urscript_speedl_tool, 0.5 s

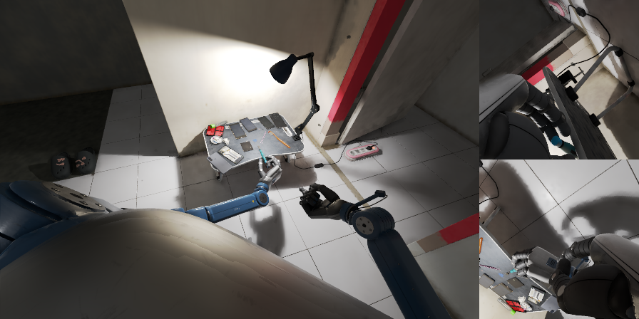R 262 656 440, -55 -4 83, -2 100 3, 0, tips 46 111 135, 41 156 173, 7 57 91, -14 54 83, -31 53 78. L 146 865 726, -26 1 97, -97 0 -26, 25, tips 21 -43 177, 34 -90 178, 9 -90 178, -14 -57 94, -30 -55 85. Camera 1115, 0 76 65, 100 0 0

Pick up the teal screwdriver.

speedl(in_tool([0.000, 0.000, 0.000, 0.00, 0.00, 0.00]), a=5) # right
rq_move(255) # right
set_thumb([0.000, 0.000, 0.000]) # right
set_index([0.000, 0.000, 0.000]) # right
set_middle([0.000, 0.000, 0.000]) # right
set_ring([0.000, 0.000, 0.000]) # right
set_little([0.000, 0.000, 0.000]) # right
speedl(in_tool([0.000, 0.000, 0.000, 0.00, 0.00, 0.00]), a=5) # left
rq_move(238) # left
set_thumb([0.000, -0.018, 0.001]) # left
set_index([0.000, 0.016, 0.000]) # left
set_middle([0.000, 0.015, -0.001]) # left
set_ring([0.000, 0.000, 0.000]) # left
set_little([0.000, 0.000, 0.000]) # left
